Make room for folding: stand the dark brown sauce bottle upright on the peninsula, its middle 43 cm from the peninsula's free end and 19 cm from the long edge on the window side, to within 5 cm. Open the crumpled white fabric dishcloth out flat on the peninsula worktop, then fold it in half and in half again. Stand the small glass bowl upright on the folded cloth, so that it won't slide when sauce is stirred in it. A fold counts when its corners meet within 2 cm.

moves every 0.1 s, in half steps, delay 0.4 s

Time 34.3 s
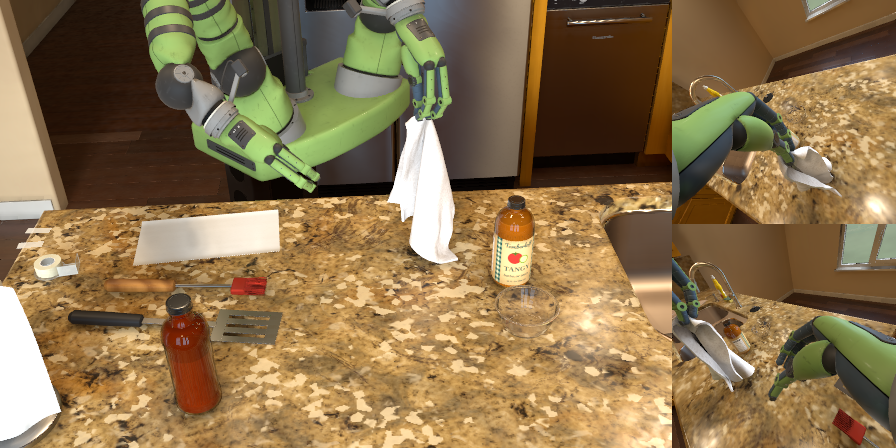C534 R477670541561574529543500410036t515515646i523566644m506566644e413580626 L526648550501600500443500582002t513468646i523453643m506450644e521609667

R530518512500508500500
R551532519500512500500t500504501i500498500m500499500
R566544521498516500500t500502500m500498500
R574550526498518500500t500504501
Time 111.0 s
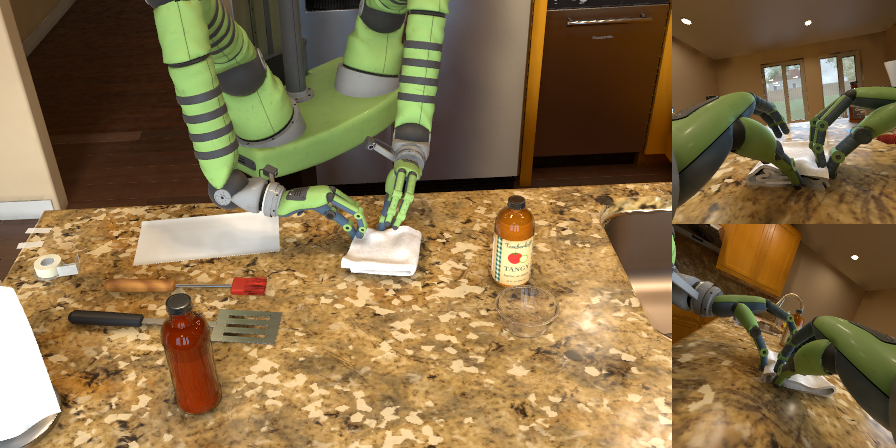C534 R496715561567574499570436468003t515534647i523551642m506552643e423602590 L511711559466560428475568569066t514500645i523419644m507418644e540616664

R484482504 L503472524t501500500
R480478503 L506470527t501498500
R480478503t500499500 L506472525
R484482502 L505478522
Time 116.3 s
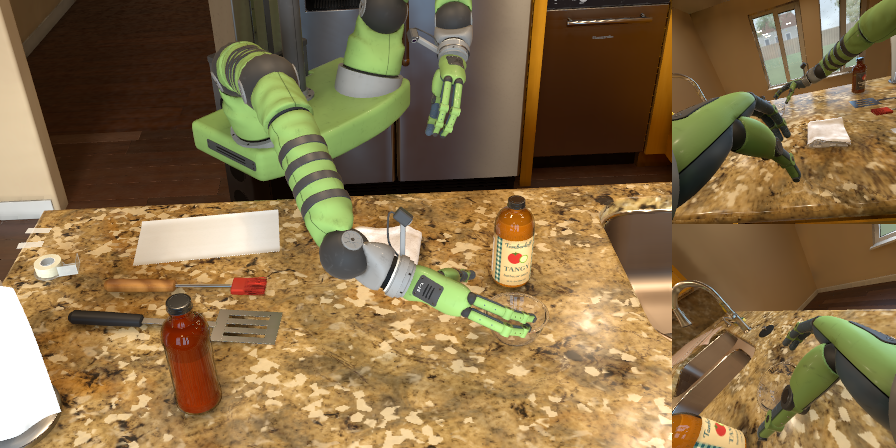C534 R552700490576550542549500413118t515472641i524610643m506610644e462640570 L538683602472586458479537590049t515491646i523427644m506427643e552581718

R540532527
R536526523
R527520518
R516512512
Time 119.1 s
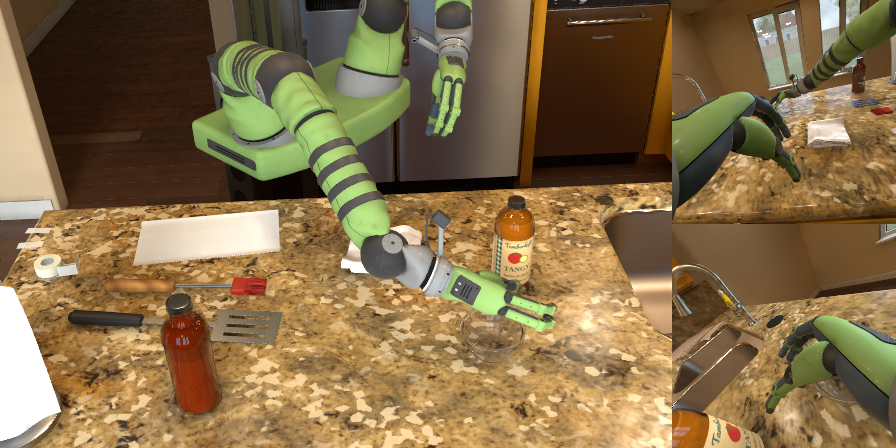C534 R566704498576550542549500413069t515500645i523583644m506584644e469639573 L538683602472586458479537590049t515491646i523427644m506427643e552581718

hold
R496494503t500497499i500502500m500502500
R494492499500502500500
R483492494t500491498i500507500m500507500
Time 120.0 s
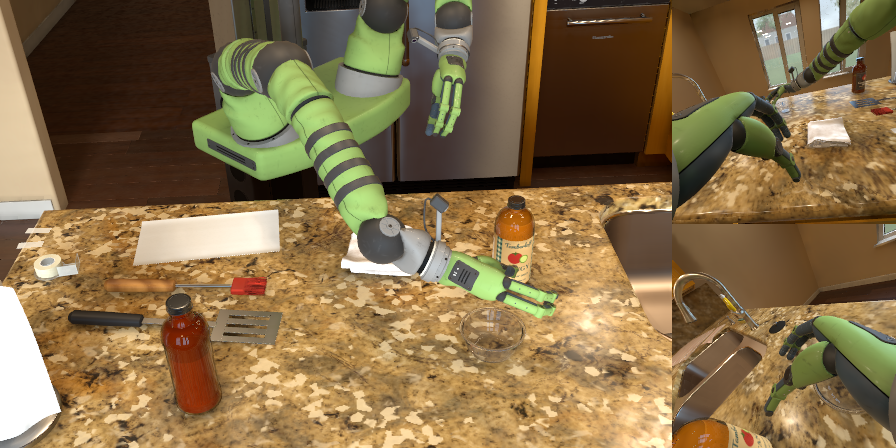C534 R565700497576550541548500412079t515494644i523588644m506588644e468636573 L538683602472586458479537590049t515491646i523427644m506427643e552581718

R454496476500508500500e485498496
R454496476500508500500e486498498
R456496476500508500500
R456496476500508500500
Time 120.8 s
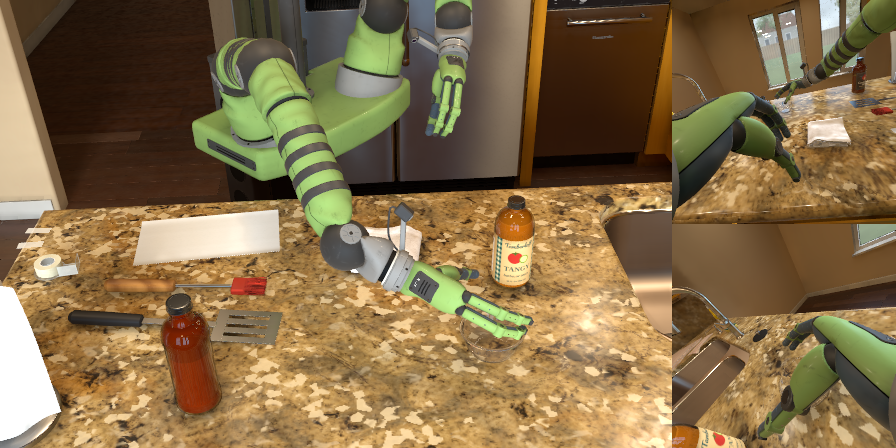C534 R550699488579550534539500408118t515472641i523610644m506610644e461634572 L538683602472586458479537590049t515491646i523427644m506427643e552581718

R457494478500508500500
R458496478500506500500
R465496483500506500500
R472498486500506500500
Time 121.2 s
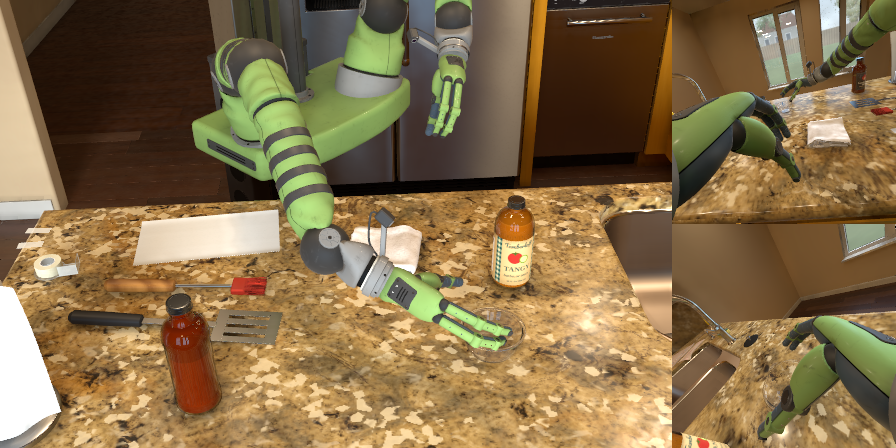C534 R542699483581550530534500406118t515472641i523610644m506610644e457634571 L538683602472586458479537590049t515491646i523427644m506427643e552581718

hold
R492498499
hold
hold
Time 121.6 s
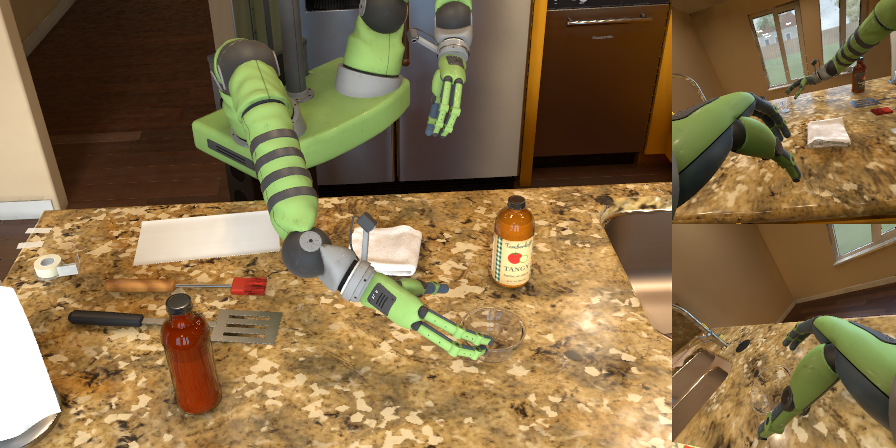C534 R536699479582550527531500405118t515472641i523610644m506610644e454634570 L538683602472586458479537590049t515491646i523427644m506427643e552581718

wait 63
R507508509
R516522516
R528538524
R536544527
R540544525
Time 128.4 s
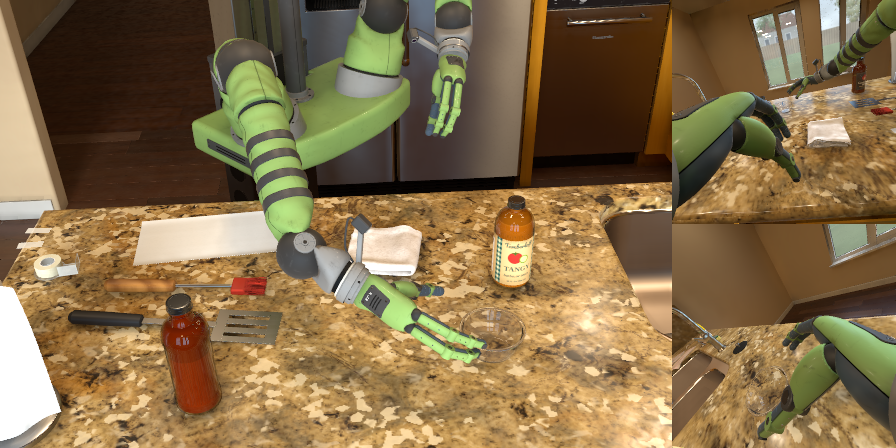C534 R534699478583550526529500404118t515472641i523610644m506610644e453634570 L538683602472586458479537590049t515491646i523427644m506427643e552581718

R543538522
R543534518
R543530518e528524498
R536524515e526520500
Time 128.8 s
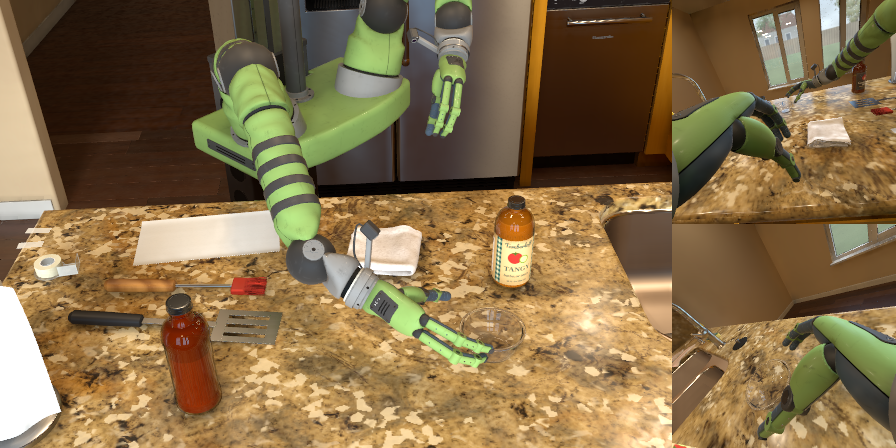C534 R538705481583550526529500404118t515472641i523610644m506610644e454635570 L538683602472586458479537590049t515491646i523427644m506427643e552581718

R526518513
R517510508
hold
hold
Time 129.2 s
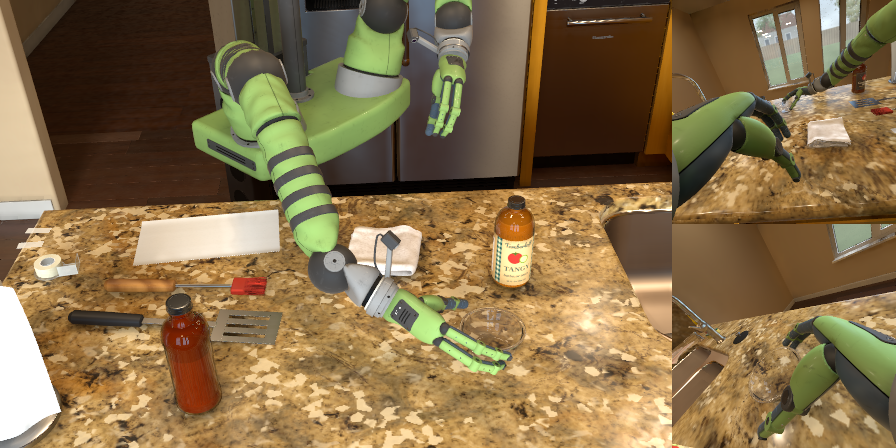C534 R546711484583550526530500404118t515472641i523610644m506610644e458639569 L538683602472586458479537590049t515491646i523427644m506427643e552581718

Rt500507502i500497500m500497500
Rt500513504i500492500m500492500
Rt500514504i500489500m500488500
Rt500512500i500489500m500488500
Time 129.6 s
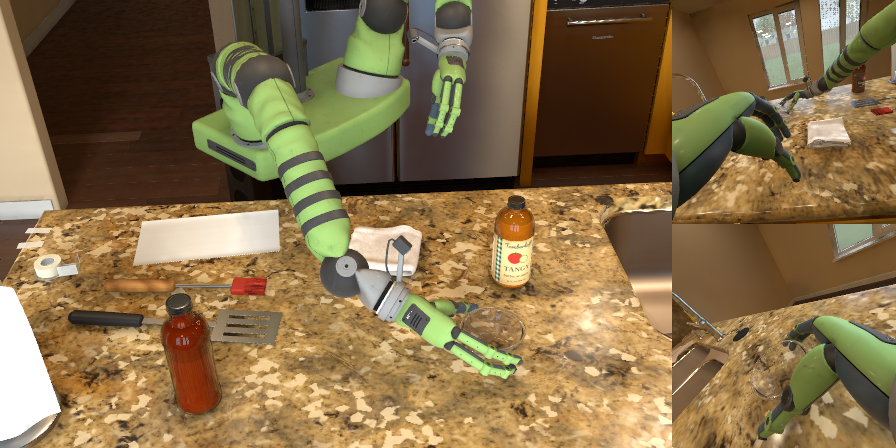C534 R549714485583550526529500404118t515472641i523610644m506610644e460641569 L538683602472586458479537590049t515491646i523427644m506427643e552581718

Ri500489500m500488500
Rt500504499i500489500m500488500
Rt500505501i500501500m501500500
Rt500501504i500499500m500501500
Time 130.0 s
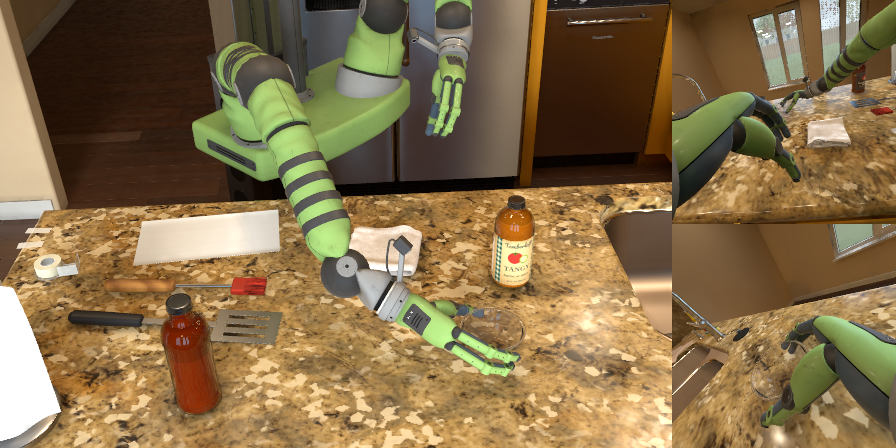C534 R549714485583550526529500404100t515486645i523601644m506600644e460641569 L538683602472586458479537590049t515491646i523427644m506427643e552581718

Rt500508501i500495500m500499500
Rt501515502i499485500m499492499
Rt501515502i499485500
Ri499485500m500493499
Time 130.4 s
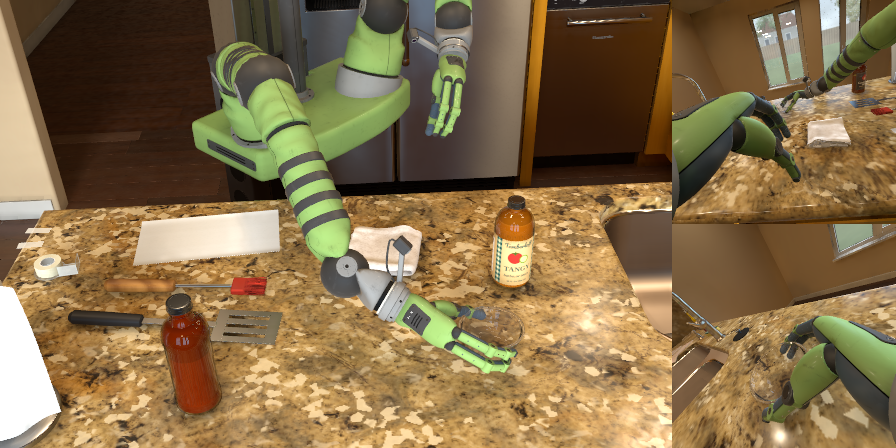C534 R549714485583550526529500404094t515487646i523597644m506594644e460641569 L538683602472586458479537590049t515491646i523427644m506427643e552581718

hold
hold
Ri500489500m500495500
Ri500490500
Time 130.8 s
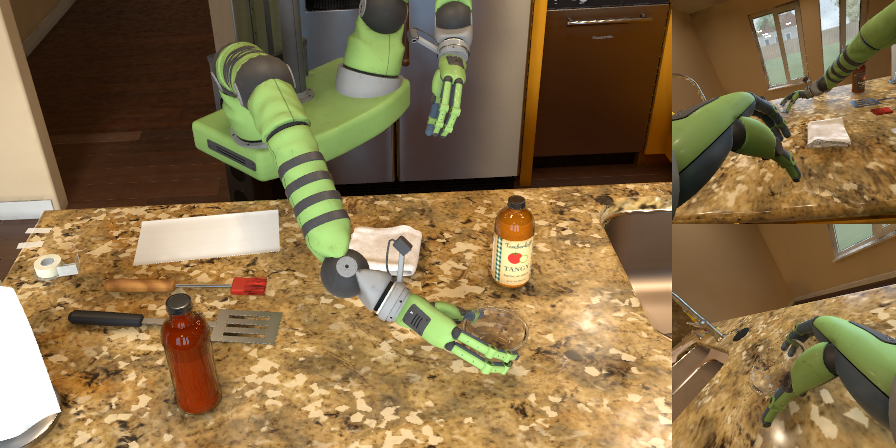C534 R549714485583550526529500404097t514486643i523599644m506595644e460641569 L538683602472586458479537590049t515491646i523427644m506427643e552581718

R499494504m500497500
R497484505i499487499m500495499
R492472503t502518504i499486500
R490456503
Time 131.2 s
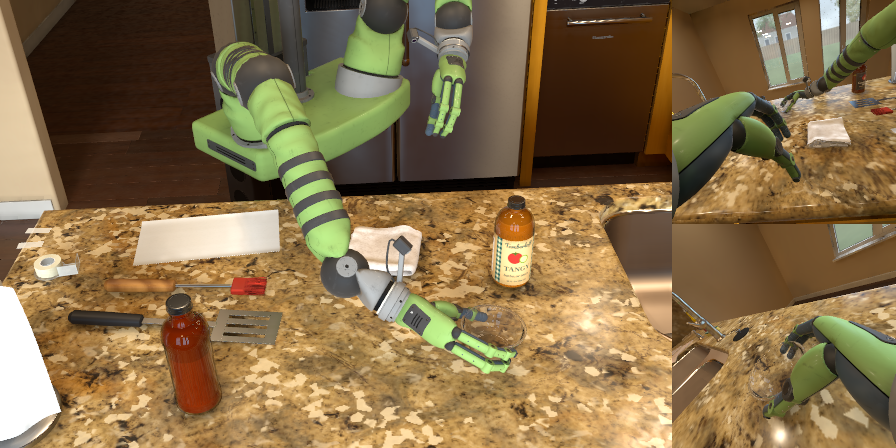C534 R549714485583550526529500404089t514489646i523595644m506591644e460641569 L538683602472586458479537590049t515491646i523427644m506427643e552581718

R486448504
R486448504t501513502i499484500m500492500
R488454502t500506500m500495500
R492472503
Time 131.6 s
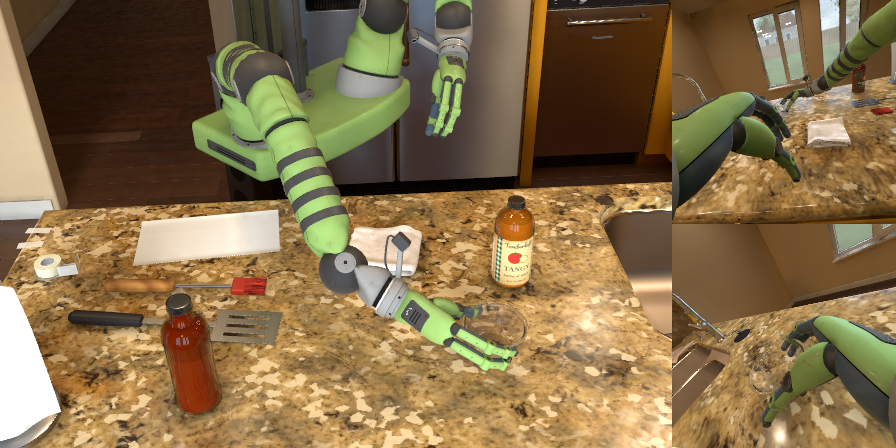C534 R548712485583550525529500404096t515486643i523599644m506595644e460639570 L538683602472586458479537590049t515491646i523427644m506427643e552581718

Rt500510500m500498499
Ri500488499m500496499
hold
hold
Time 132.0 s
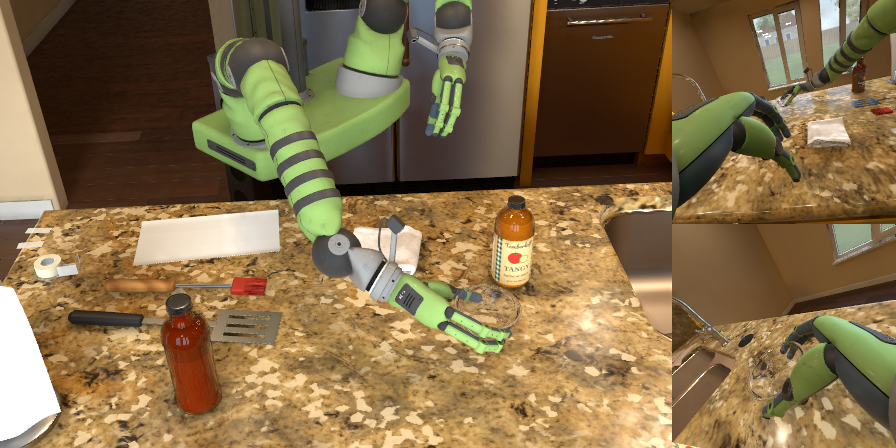C534 R546704485583550525529500404089t515488646i523594644m506590644e458634571 L538683602472586458479537590049t515491646i523427644m506427643e552581718

R491492519498500498500
R479488539495500497500t501512501i499483500m500492499
R464484564495500497500t501506500m500495500
R455482581495500495500
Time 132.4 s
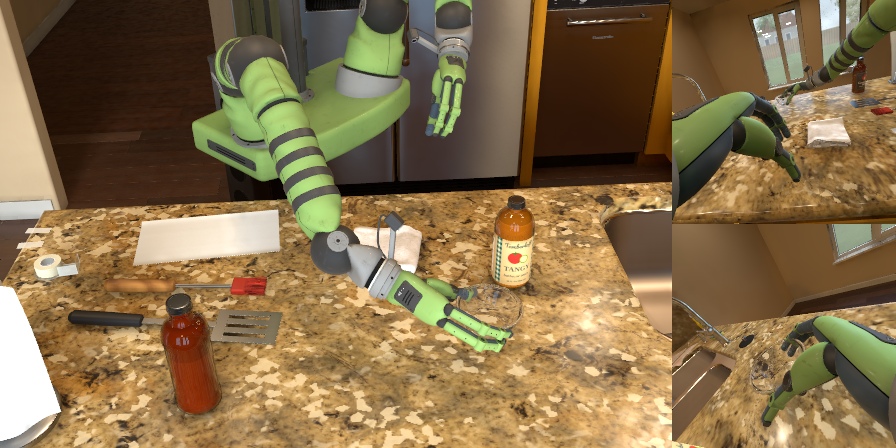C534 R546703485583550526529500404096t515487643i523599643m506595644e458633572 L538683602472586458479537590049t515491646i523427644m506427643e552581718

R449486594t501510500i500491500m500498500e448428532
R445490601497498496500t501516502i500488500m500496500
R444494607498498498500
R443498609
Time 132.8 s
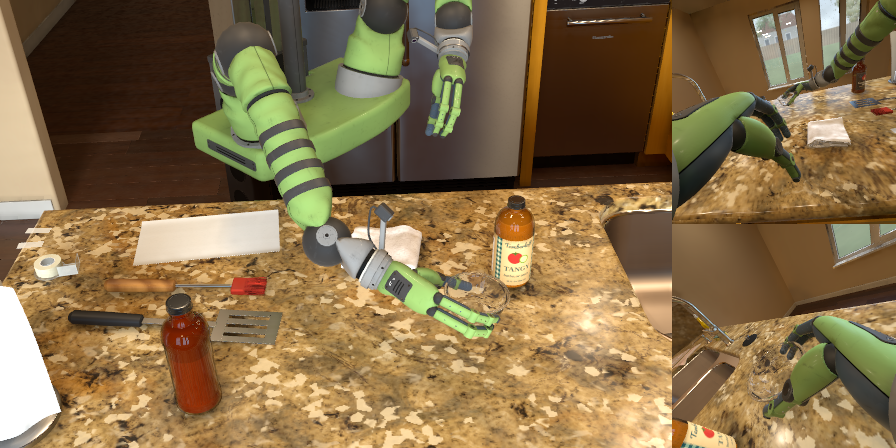C534 R542702491584549524529498404088t515489646i523593644m506589644e453627573 L538683602472586458479537590049t515491646i523427644m506427643e552581718

R441500609
R440502607
R440502607t501513501i499483500m500492499
R440502607
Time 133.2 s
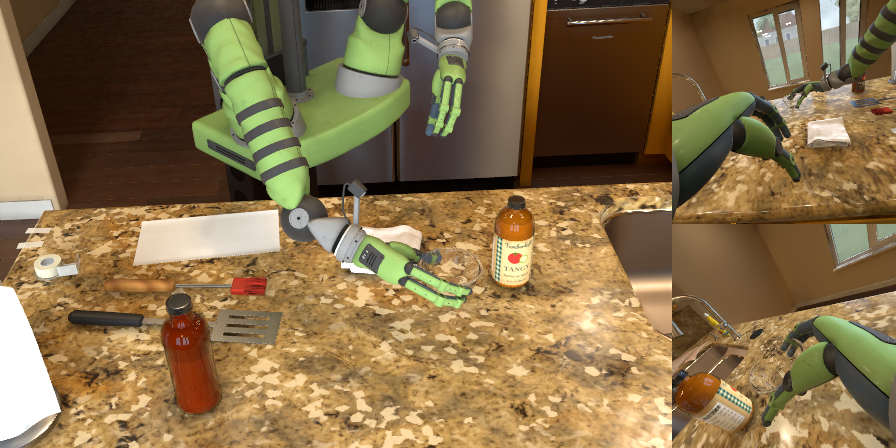C534 R533700508585548523529495404096t515486643i523599644m506594644e443614579 L538683602472586458479537590049t515491646i523427644m506427643e552581718

R440502607t501509500i499490500
R442504605t502516503i500487500m500496500
R447510598t502517504
R453518585
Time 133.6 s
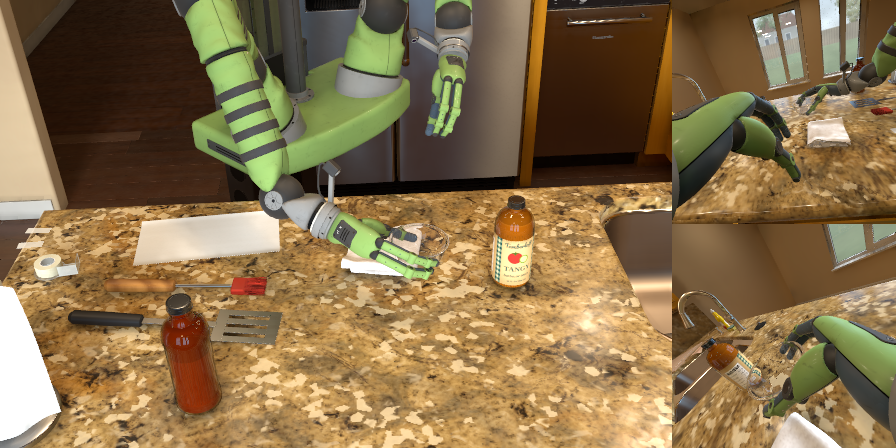C534 R522701527585548523529495404088t515489646i523594644m506590644e436605586 L538683602472586458479537590049t515491646i523427644m506427643e552581718

R465526566
R476532546
R486534528
R492532515
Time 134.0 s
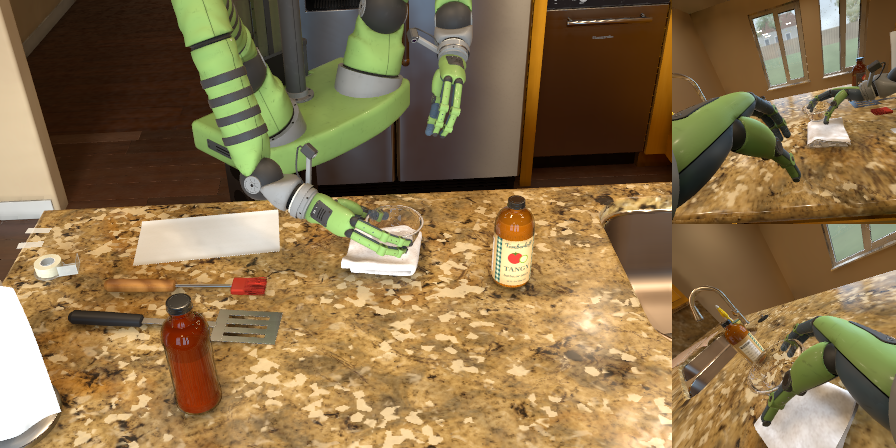C534 R512702544585548523529495404095t516486643i523598644m506594645e430598593 L538683602472586458479537590049t515491646i523427644m506427643e552581718

R497524508i499484500m499493499
R499518504t500507500i499490499m500497499
Rt500509500m500499499
R500504502t501515502i499487499m500497499
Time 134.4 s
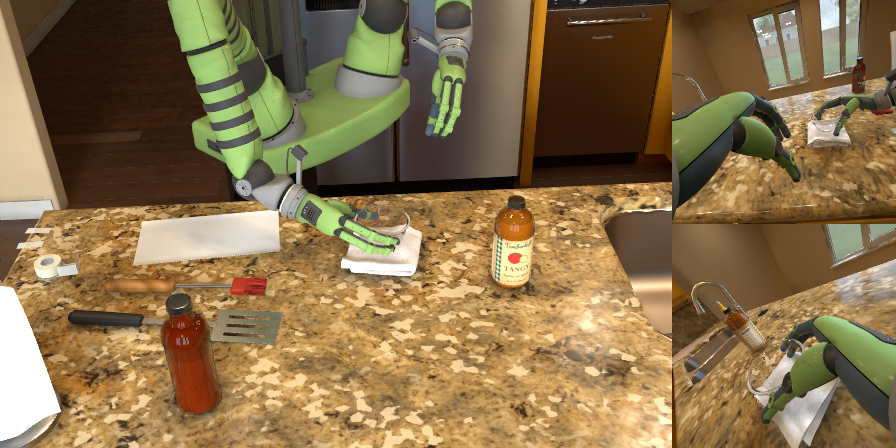C534 R508708552585548524529495404085t516492647i523594644m506591644e428599592 L538683602472586458479537590049t515491646i523427644m506427643e552581718

hold
Ri499485500
hold
Rt500511503i499488501m500495500
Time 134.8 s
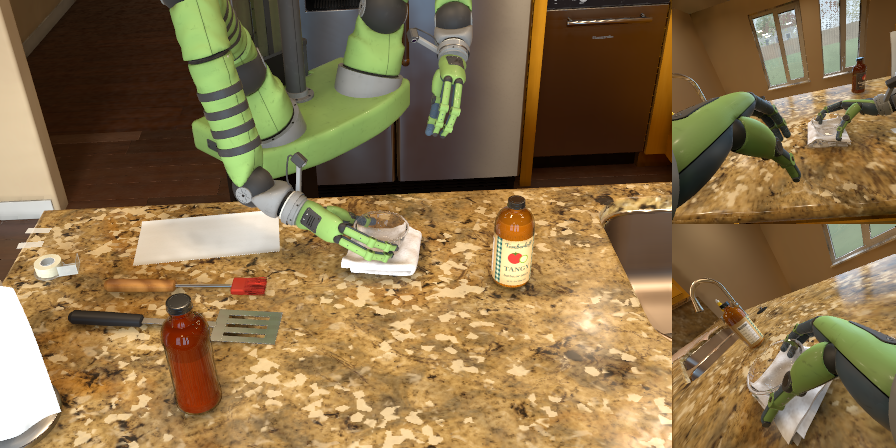C534 R508711552585548524529495405095t515485643i523597644m506593644e429601590 L538683602472586458479537590049t515491646i523427644m506427643e552581718

Rt500504501i500496500m500498500
Rt500499502i500501500m500501500
Rt500498501i500501500m500501500
Rt500501500i500502500m500502500
Rt499492497i500506500m500508500
Ri500504500
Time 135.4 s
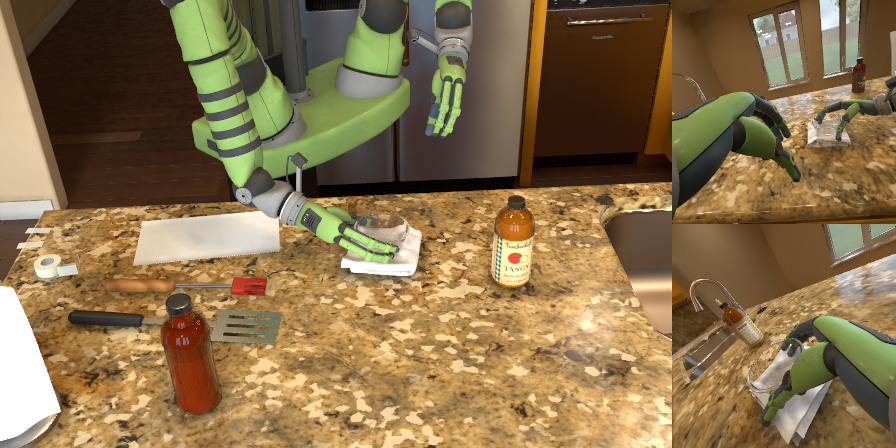C534 R508712552585548524529495405097t516485643i523600644m506595644e429602590 L538683602472586458479537590049t515491646i523427644m506427643e552581718

Ri500501500
hold
hold
Ri500499500
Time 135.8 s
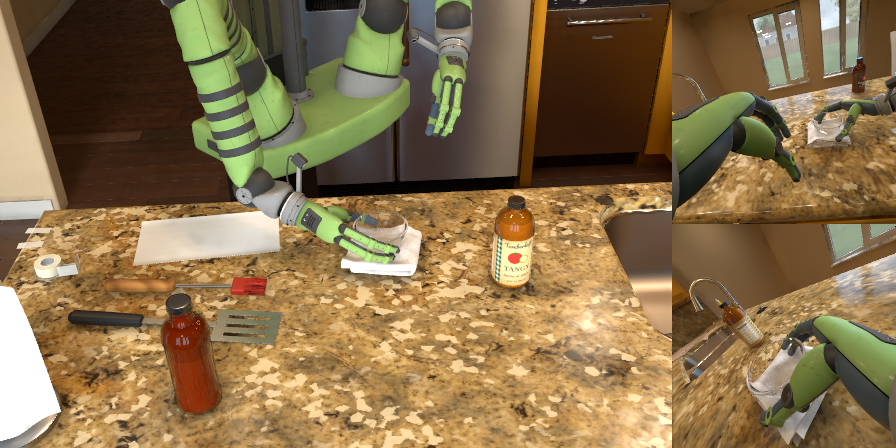C534 R508712552585548524530495405104t516483644i523603644m506600644e430602590 L538683602472586458479537590049t515491646i523427644m506427643e552581718

hold
Rt500499500i500501500m500502500
R500496502
Rt500498500i500502500m500502500
R500494502t500497499i500504500m500504500
R500492502i500502500m500502500
R494488501t500496498i500505500m500505500
R486484498
R473478494
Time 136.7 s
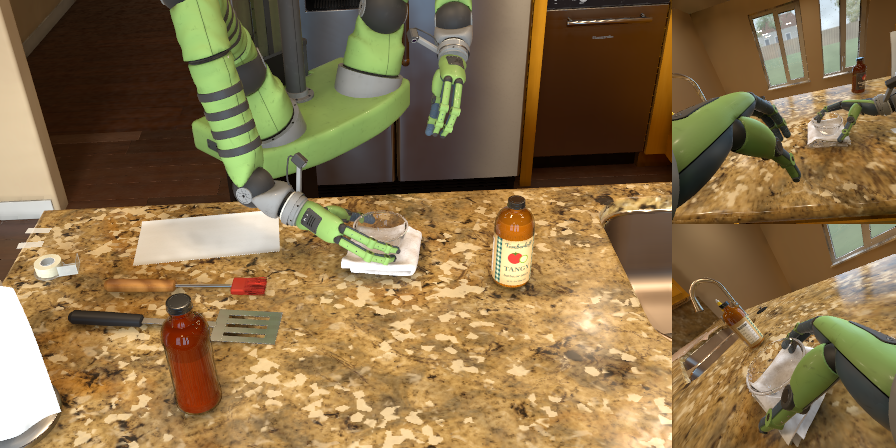C534 R508712552585548524529495405113t515477643i523604644m506605644e429601590 L538683602472586458479537590049t515491646i523427644m506427643e552581718

R460472491
R452466491
R446460489
R442454488
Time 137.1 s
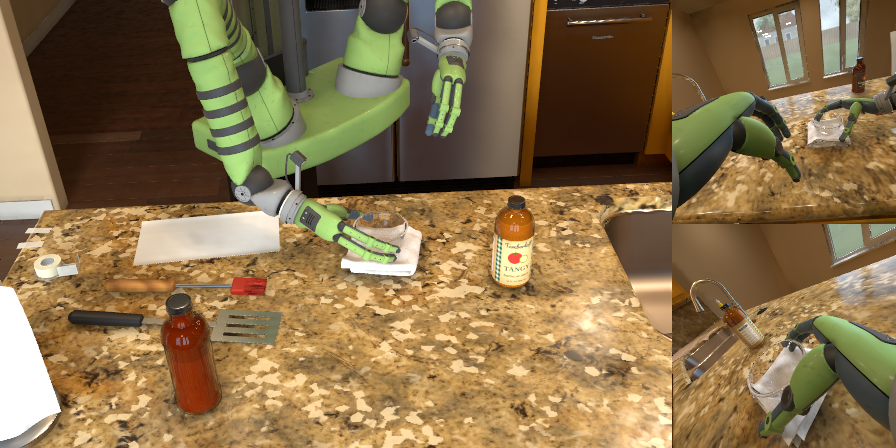C534 R507710552584548524530495405118t515474641i523609644m506609644e429600591 L538683602472586458479537590049t515491646i523427644m506427643e552581718

R442446488
R440432486
R438420487
R436412487
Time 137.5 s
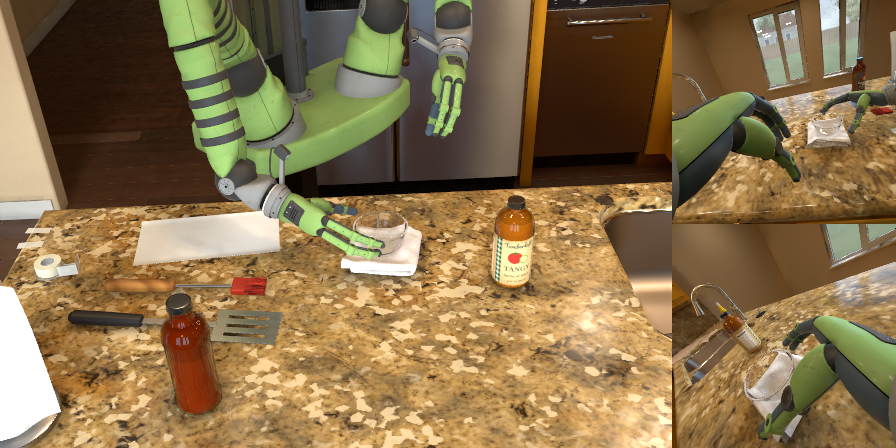C534 R499705550585548524529495405118t515473641i523610644m506610644e424597595 L538683602472586458479537590049t515491646i523427644m506427643e552581718

R438410487
R448420487
R458436492
R475460497
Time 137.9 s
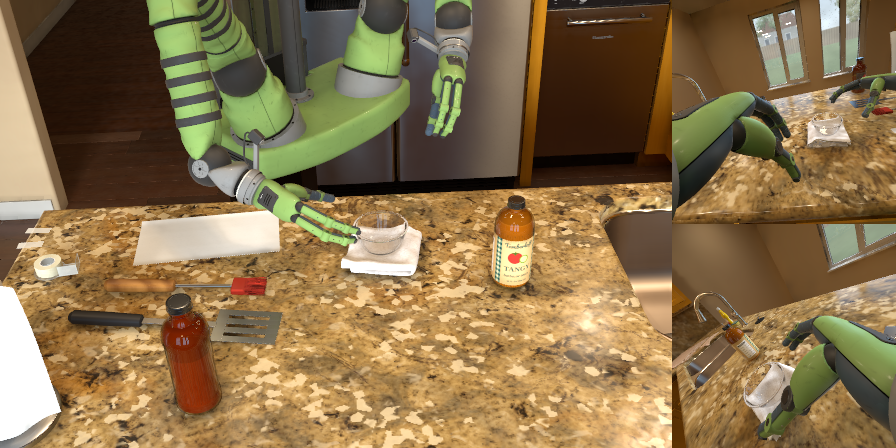C534 R489694547585548524529495405118t515473641i523610644m506610644e419591604 L538683602472586458479537590049t515491646i523427644m506427643e552581718

hold
R498494502
hold
hold
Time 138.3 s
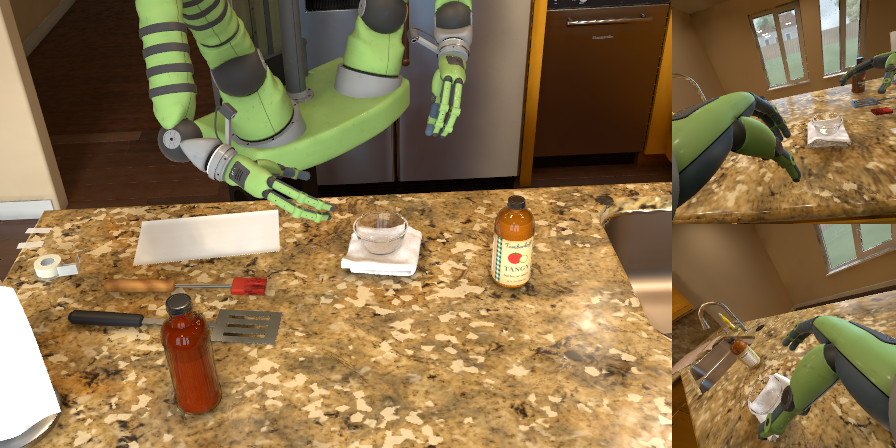C534 R479681544584548524529495405118t515473641i523610644m506610644e414585614 L538683602472586458479537590049t515491646i523427644m506427643e552581718

hold
hold
hold
hold
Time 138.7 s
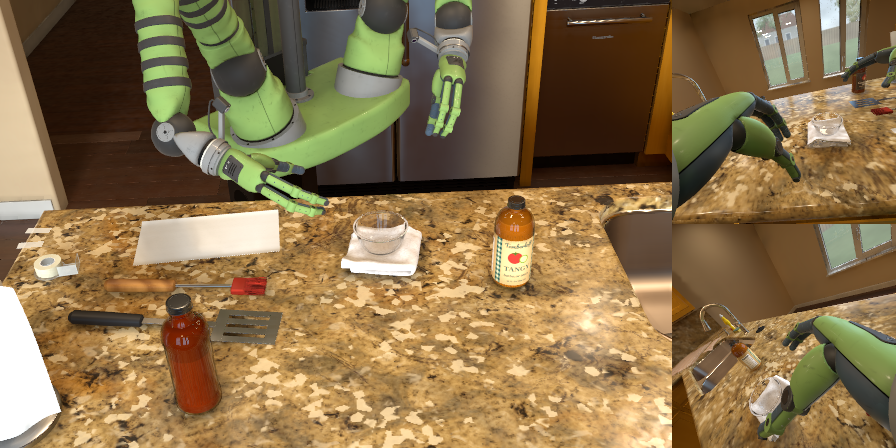C534 R478678544584548524529495405118t515473641i523610644m506610644e413585616 L538683602472586458479537590049t515491646i523427644m506427643e552581718

hold
hold
hold
hold
